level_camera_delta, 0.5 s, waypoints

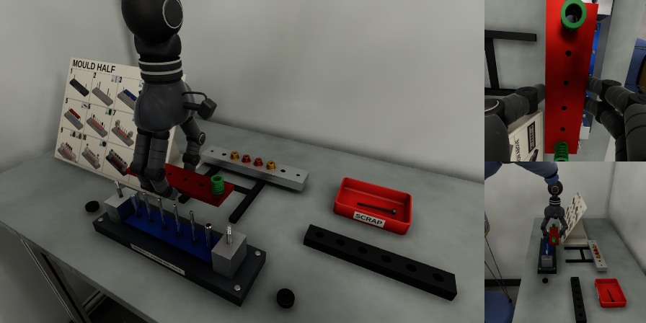R -121 291 404, -1 100 -2, -47 -2 -88, 46, tips 0 -35 176, 15 34 178, -15 34 178. Base. Camera 435, 0 54 84, 100 1 0

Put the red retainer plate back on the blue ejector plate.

R482512466500500500485t500515496i500489498m500488497 B500500500
